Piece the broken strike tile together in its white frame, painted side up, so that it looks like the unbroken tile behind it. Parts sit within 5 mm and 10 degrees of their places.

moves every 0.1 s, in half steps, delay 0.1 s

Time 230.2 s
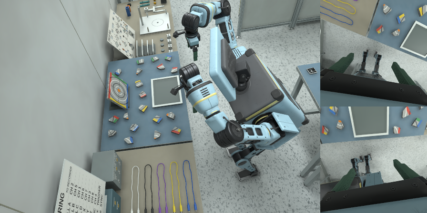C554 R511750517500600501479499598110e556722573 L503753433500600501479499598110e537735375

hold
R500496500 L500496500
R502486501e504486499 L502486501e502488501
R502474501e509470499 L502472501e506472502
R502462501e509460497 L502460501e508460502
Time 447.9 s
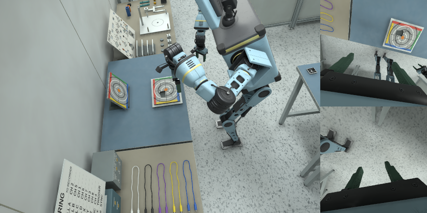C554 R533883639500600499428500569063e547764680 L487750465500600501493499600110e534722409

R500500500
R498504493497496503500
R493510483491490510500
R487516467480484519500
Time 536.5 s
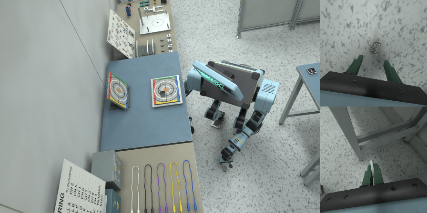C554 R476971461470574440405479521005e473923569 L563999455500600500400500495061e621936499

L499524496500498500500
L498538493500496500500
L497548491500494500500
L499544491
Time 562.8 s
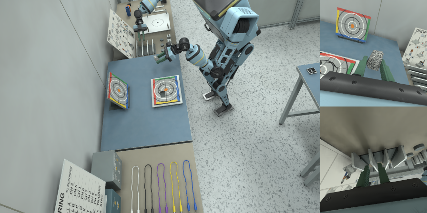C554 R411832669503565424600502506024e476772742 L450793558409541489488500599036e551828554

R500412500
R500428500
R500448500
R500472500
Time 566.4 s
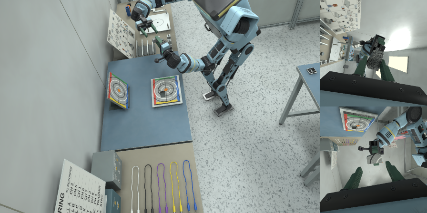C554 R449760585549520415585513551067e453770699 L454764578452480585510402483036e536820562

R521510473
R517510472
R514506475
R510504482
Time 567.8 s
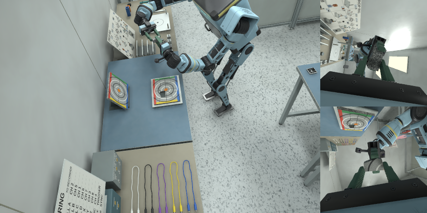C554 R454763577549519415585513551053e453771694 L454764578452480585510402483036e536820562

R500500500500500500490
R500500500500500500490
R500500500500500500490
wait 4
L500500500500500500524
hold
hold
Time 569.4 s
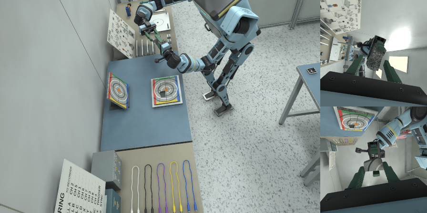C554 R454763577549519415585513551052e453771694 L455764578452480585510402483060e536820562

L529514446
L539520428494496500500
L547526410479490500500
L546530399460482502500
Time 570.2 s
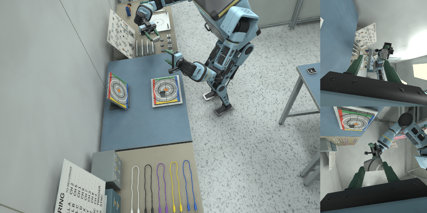C554 R454763577549519415585513551052e453771694 L471775542431522569509408538060e554820531

R504512499507490512500 L526528408415460505500
R507522496511482524500 L527526406415460505500e564490455
R510534495516472536500 L527522404415460503500e566492464
R512546495523460549500 L527516412422464503500e563496473
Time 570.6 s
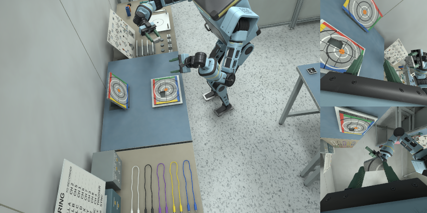C554 R455766577554532422577521561052e452767688 L476781521415549520492451587060e568817520

R514558496529452561500 L525512426434470503500
R512562495531448568500 L519508443451476504500
R507562496533446571500e509434415 L514504460464482502500
R505560497535446571500e516434419 L509502478479490502500
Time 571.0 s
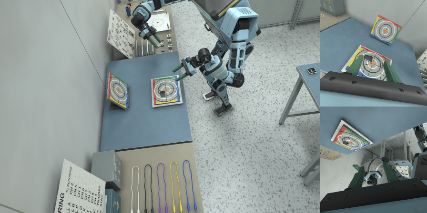C554 R458779576553571454535531588052e452754670 L481784506415547478472494596060e578817517

R501558496532446573500e522442423 L503500490491496501500
R499552496530450566500e525454432
R497540495525458556500
R497530497519468541500
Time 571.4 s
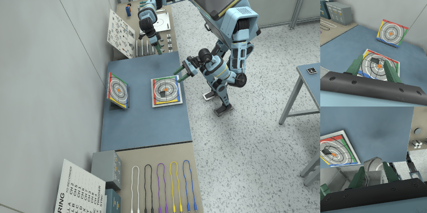C554 R458790575524596486490517598052e456745658 L482784504415545472469500595060e579817518

R499520498514478529500
R501512498509486519500 L500500500
R501504498
hold
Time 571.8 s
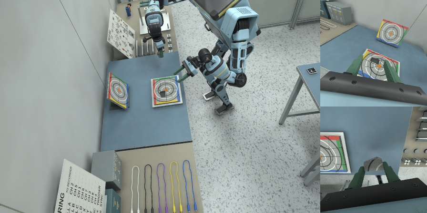C554 R458795574500600500469500595052e459742651 L482784504415545472469500595060e579818518

hold
R500500500 B498502497
B494509487
B489518475
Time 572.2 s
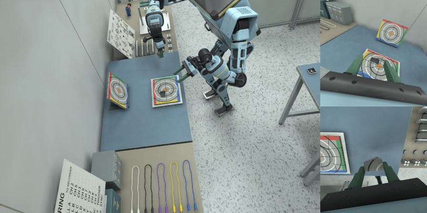C554 R457795575500600500470500595052e460742651 L482784504415545473469500595060e579818517

B485524465
B483527461
B484526463
B487521470
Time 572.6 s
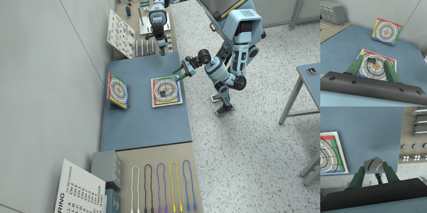C554 R463795580500600500480500598052e475742657 L479784508413545482480500598060e577818509

B492513482
hold
B501502500
B503506501
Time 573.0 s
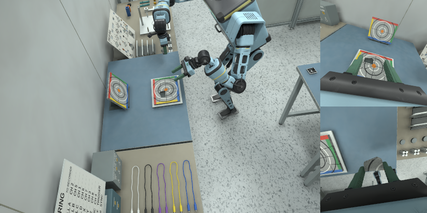C554 R465795582500600500485500599052e479742657 L478784509412545486485500599060e576818506

B505511500
B506516500
B506520500
B507524500
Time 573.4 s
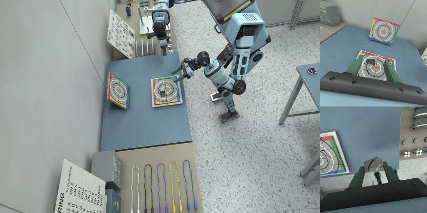C554 R464795577500600500485500599052e478742653 L477784504412545486484500599060e575818502

B509527500
B510529500
B511531500
B511534500
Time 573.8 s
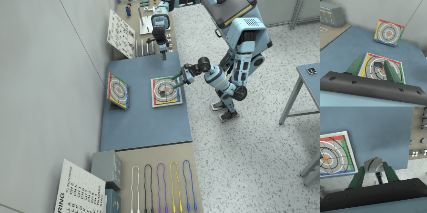C554 R463795563500600500485500599052e477742637 L476784490412545486484500599060e574818486

B512535500
B512536500
B512537500
B513537499
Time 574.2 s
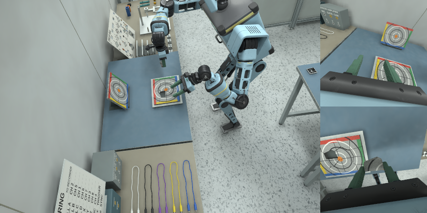C554 R462795547500600500485500599052e476742620 L475784474412545486484500599060e573818469

B513537499
B512536500
B512535500
B511533500
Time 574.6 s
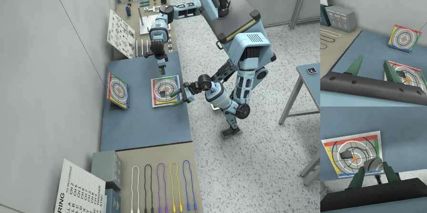C554 R461795530500600500485500599052e475742603 L474784456412545486485500599060e572818452

B510531500
B509528500
B509525500
B508521500
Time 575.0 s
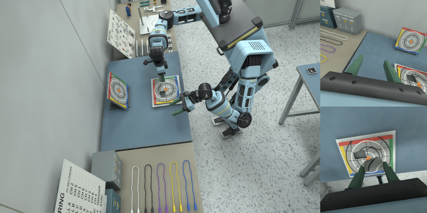C554 R460795516500600500485500599052e474742590 L473784442412545486485500599060e571818439

B506518500
B505514500
B503510500
B502506500
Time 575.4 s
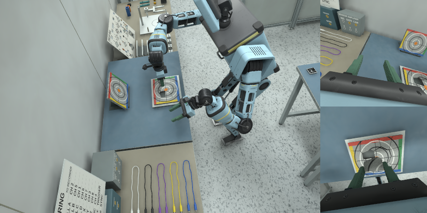C554 R459795508500600500485500599052e473742583 L472784435412545486485500599060e571818432

hold
hold
hold
hold
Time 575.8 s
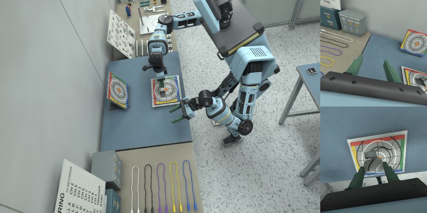C554 R459795507500600500485500599052e473742582 L472784434412545486485500599060e570818432

hold
R499514496
R497530491500502500500
R495546488
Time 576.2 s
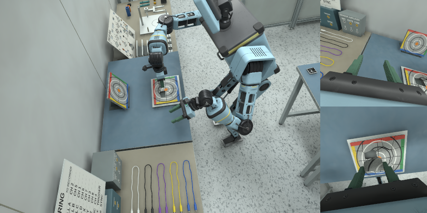C554 R459798506500600500485500599052e473744581 L472784434412545486485500599060e570818432

R498554487499502502500
R499554489
R498550493
R499540498
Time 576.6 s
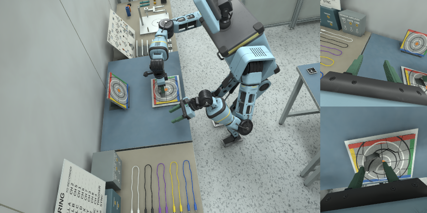C554 R458809504500600500487500599052e474750579 L472784434412545486485500599060e570818432

R500528500
R500514500
hold
hold
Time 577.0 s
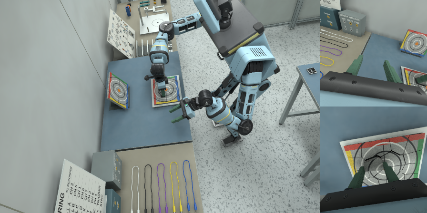C554 R458814504499600500487500599052e474753579 L472784434412545486485500599060e570818432

hold
R500502500
R500506500
R500510500e500498500
R500510500
R500506500
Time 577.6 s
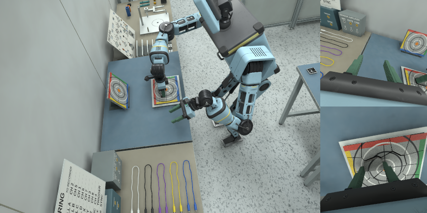C554 R458816504499600500487500599052e474753578 L472784434412545486485500599060e570818431

R500506500
R500506500
R500508500
R500508500
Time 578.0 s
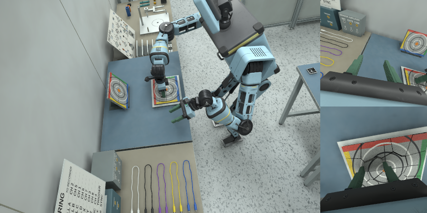C554 R458817504500600500487500599052e474754578 L472784434412545486485500599060e570818431

R500506500
R500504500
hold
hold
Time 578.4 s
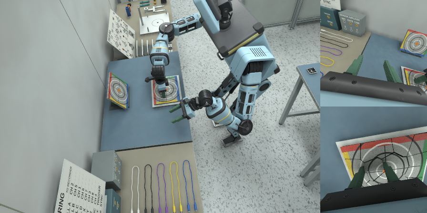C554 R458819504499600500487500599052e474754578 L472784434412545486485500599060e570818431

hold
R500500500500502500510
R500500500500502500508
hold
hold
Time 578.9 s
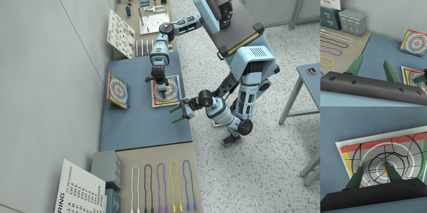C554 R458819504499600500487500599060e474754578 L472784434412545486485500599060e570818431

R500492500
R500478500
R499456502
R499438502
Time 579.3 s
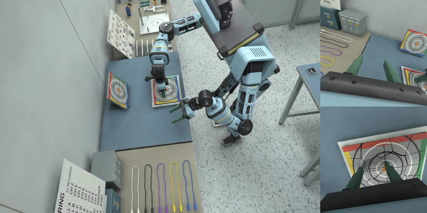C554 R458814504499600500487500599060e474752579 L472784434412545486485500599060e570818431

R501418504e501456504
R501398509e503442511
R502386515e504440516
R501386523e505438518
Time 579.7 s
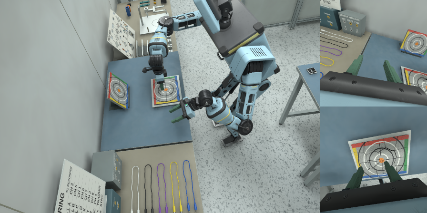C554 R458792506499600499487501599060e474740581 L472784434412545486485500599060e571817432

R501394538
R503406559
R505436585501500498500
R505470606
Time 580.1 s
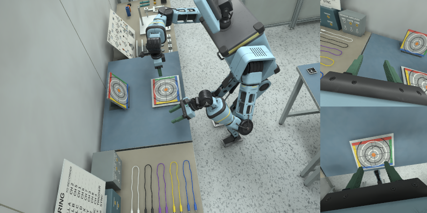C554 R459772518499600499487501599060e473731593 L472784434412545486485500599060e571817432

R505492608e494498607
R505500592e502496590
R504502570
R502502549
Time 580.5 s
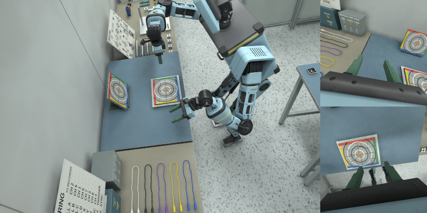C554 R460771539499600499487501599060e473730613 L472784434412545486485500599060e570818431

R501502530
R500502513
hold
R500500500
